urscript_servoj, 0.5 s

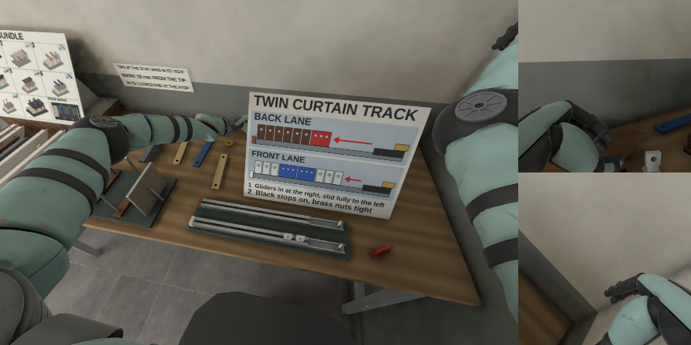R joints 98 10 66 70 91 129 93, 620 -364 372, 0 0 -100, 100 0 0, 81, tips 13 -10 103, 18 89 104, 3 89 105. L joints 78 43 -101 55 30 22 105, 677 132 59, 8 -74 -66, -97 8 -21, 13, tips 13 -27 104, 17 -52 105, 3 -52 105. Torso joints 265. Base. Head 12 46. Camera 126 16 546, 60 14 -79, 20 -98 -2
servoj([1.7187, 0.1678, 1.1578, 1.2280, 1.5807, 2.2455, 1.6145]) # right
rq_move(0) # right
set_thumb([0.013, -0.010, 0.103]) # right
set_index([0.018, 0.089, 0.104]) # right
set_middle([0.003, 0.089, 0.105]) # right
servoj([1.3608, 0.7537, -1.7574, 0.9620, 0.5248, 0.3908, 1.8291]) # left
rq_move(215) # left
set_thumb([0.013, -0.027, 0.104]) # left
set_index([0.017, -0.052, 0.105]) # left
set_middle([0.003, -0.052, 0.105]) # left
set_torso([0.265])
set_base([0.000, 0.000, 0.0000])
set_head([0.2011, 0.8005])

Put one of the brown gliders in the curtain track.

servoj([1.3546, 0.7518, -1.7483, 0.9655, 0.5283, 0.3810, 1.8221]) # left
rq_move(216) # left
set_head([0.2039, 0.7993])
